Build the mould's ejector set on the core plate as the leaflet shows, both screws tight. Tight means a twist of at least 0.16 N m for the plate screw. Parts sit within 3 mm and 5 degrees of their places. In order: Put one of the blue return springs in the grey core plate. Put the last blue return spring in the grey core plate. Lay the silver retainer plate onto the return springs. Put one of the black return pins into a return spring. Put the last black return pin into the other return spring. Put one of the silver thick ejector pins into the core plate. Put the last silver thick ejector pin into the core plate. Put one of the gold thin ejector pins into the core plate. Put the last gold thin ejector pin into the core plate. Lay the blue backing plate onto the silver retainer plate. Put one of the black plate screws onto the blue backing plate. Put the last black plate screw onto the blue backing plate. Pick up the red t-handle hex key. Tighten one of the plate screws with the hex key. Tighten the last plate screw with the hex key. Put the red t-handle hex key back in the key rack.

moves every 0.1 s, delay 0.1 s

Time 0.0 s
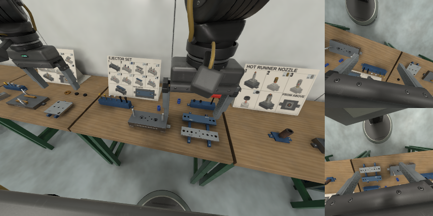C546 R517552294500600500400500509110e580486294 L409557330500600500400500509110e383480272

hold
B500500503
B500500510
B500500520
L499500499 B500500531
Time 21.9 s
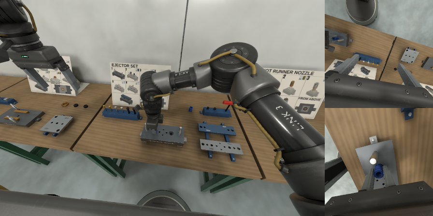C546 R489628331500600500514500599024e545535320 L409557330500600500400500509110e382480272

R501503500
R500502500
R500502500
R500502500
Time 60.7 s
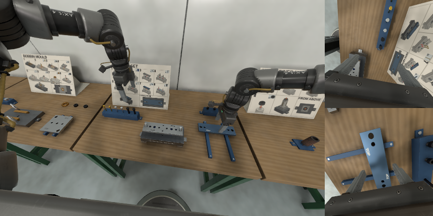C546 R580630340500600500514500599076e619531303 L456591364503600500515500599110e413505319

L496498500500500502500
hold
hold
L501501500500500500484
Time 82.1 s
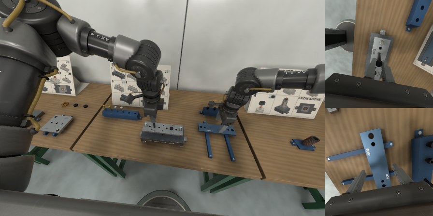C546 R580629340500600500514500599076e619531303 L489605331500600500514500599017e432512326

L500506500
L500506499
L500506499
L500506499
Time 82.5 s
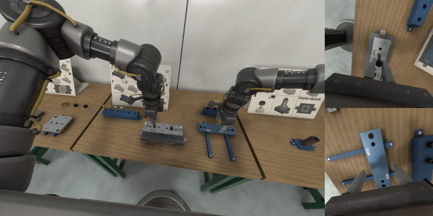C546 R580629340500600500514500599076e619531303 L489608331500600500514500599017e432514326

L500506500
L500506500
L500506500
L500506500e502501501
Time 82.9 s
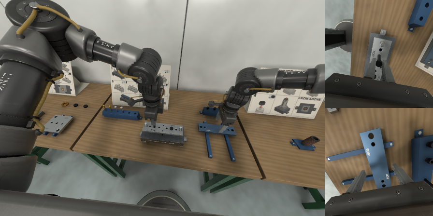C546 R580629340500600500514500599076e619531303 L489610331500600500514500599017e433515327

L500506500
L499506500
L500507500
L500507500
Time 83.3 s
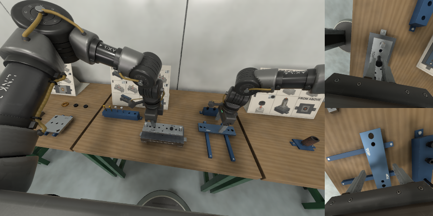C546 R580630340500600500514500599076e619531303 L489613331500600500514500599017e433517328

L500507500
L500506500
L500506500
L500506500
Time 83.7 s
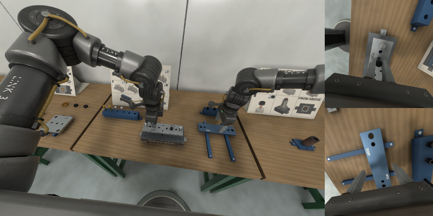C546 R580630340500600500514500599076e619531303 L489616331500600500514500599017e434519329

L499506500
L499506500
L499506500
L499506500
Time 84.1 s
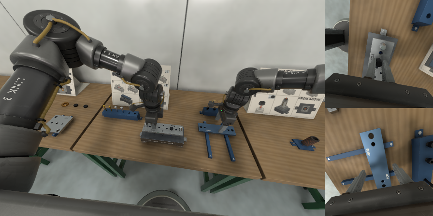C546 R580630340500600500514500599076e619531303 L489618331500600500514500599017e434521329

L500506500
L500506500
hold
L500500500
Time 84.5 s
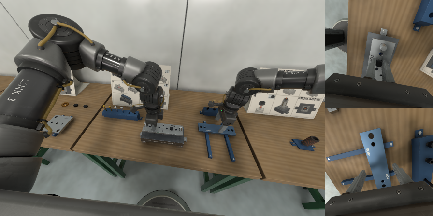C546 R580630340500600500514500599076e619531303 L489620331500600500514500599017e434523330

hold
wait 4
L500500500500500500511
hold
L499500500
